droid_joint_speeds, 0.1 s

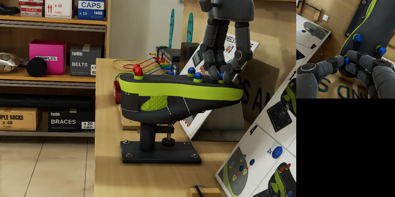R joints 142 25 -122 92 -84 45 33, 754 -172 210, 0 0 -100, -39 92 0, 4, tips 0 -15 177, 15 11 178, -15 11 178. Torso joints 325. Base. Camera 473 -968 359, 14 96 -26, 99 -13 7

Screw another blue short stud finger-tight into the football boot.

[-0.02, 0.00, -0.01, 0.01, 0.01, 0.01, 1.79, 1.00, 0.000, 0.000, 0.000, 0.000, 0.000, 0.000, 0.000, 0.000, 0.000, 0.016, 0.000, 0.000, 0.00]
